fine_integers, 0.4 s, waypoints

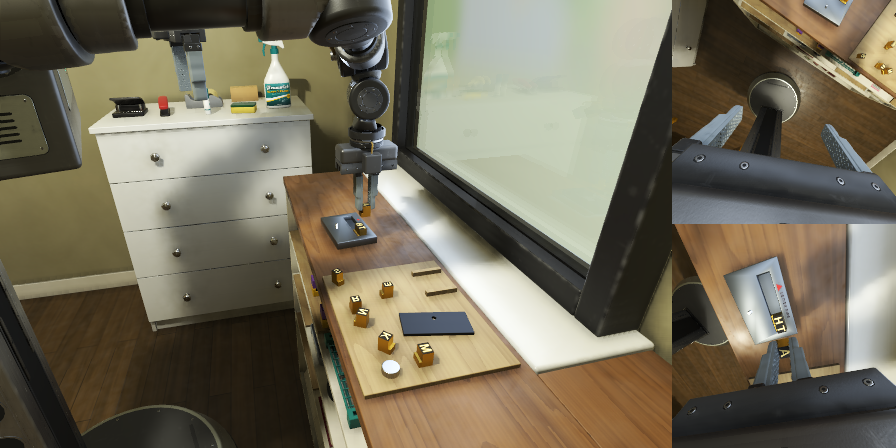R 591 -160 92, 0 0 -100, 96 -27 0, 15. L 314 -35 323, 0 0 -100, 0 -100 0, 110. Camera 172 -784 424, 44 78 -45, 87 -50 -2
59079,-16046,9162,-25010,-18981,13,1528,31450,-3524,32333,-31402,-8,5,11000

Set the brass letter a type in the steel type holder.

59815,-11570,6996,-24425,-19734,18,923,31480,-3489,32333,-31412,-11,3,11000
